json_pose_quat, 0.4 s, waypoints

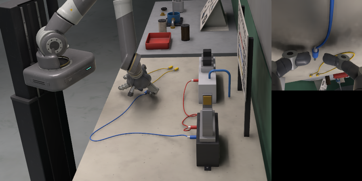R 317 305 17, -16 56 -81, -99 -6 16, 22, tips 0 -23 158, 30 122 159, 0 22 160, -30 125 157. Base. Camera 1384 -1234 962, -53 72 -45, 83 55 -8
{"arm": {"position": [0.317, 0.305, 0.017], "rotation": [0.150, -0.675, 0.670, 0.270], "gripper": 0.022, "thumb": [0.000, -0.023, 0.158], "index": [0.030, 0.122, 0.159], "middle": [0.000, 0.022, 0.160], "ring": [-0.030, 0.125, 0.157]}, "base": [0.000, 0.000, 0.000]}

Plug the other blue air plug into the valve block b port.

{"arm": {"position": [0.317, 0.305, 0.009], "rotation": [0.151, -0.675, 0.670, 0.269], "gripper": 0.020, "thumb": [0.000, -0.022, 0.158], "index": [0.030, 0.125, 0.156], "middle": [0.000, 0.019, 0.160], "ring": [-0.030, 0.124, 0.157]}}
